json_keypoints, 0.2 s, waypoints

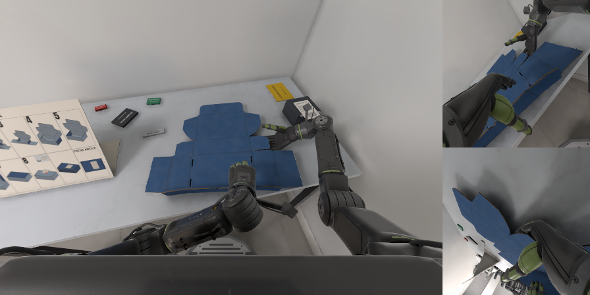R 537 -160 877, 2 100 9, 14 9 -99, 96, tips 15 -12 123, 21 96 127, 4 107 125, -12 106 122, -28 104 102. L 311 -79 886, 13 -2 -99, -98 16 -13, 96, tips 15 12 123, 21 -106 124, 5 -106 125, -13 -107 122, -28 -104 102. Base. Head 0 55. Camera 94 -2 1417, 57 0 -82, 0 -100 0
{"right": {"points": [534.3, -279.7, 865.7, 528.8, -165.4, 934.0, 545.0, -155.1, 819.5], "thumb": [15.0, -11.9, 122.8], "index": [20.7, 95.8, 126.7], "middle": [4.1, 106.7, 125.2], "ring": [-12.4, 106.5, 121.8], "little": [-27.9, 104.4, 101.7]}, "left": {"points": [296.1, -76.4, 1005.2, 254.4, -69.6, 878.8, 368.0, -88.2, 893.6], "thumb": [14.9, 12.2, 123.0], "index": [20.7, -105.9, 124.1], "middle": [4.5, -105.8, 125.4], "ring": [-12.7, -107.2, 121.9], "little": [-27.8, -104.2, 102.3]}, "base": [0.0, 0.0, 0.000], "head": [0.000, 0.962]}

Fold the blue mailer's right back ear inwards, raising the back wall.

{"right": {"points": [534.5, -279.7, 866.0, 529.0, -165.4, 934.3, 545.2, -155.1, 819.9], "thumb": [14.9, -12.1, 122.7], "index": [20.7, 96.8, 125.8], "middle": [4.1, 107.1, 125.5], "ring": [-12.4, 106.3, 121.7], "little": [-28.6, 105.0, 102.4]}, "left": {"points": [307.4, -68.3, 1032.8, 261.9, -53.9, 908.4, 373.6, -83.7, 918.1], "thumb": [15.0, 12.0, 122.7], "middle": [4.6, -105.9, 125.4], "ring": [-12.6, -106.7, 121.9], "little": [-27.8, -104.0, 102.1]}, "base": [-0.1, 0.0, 0.000]}
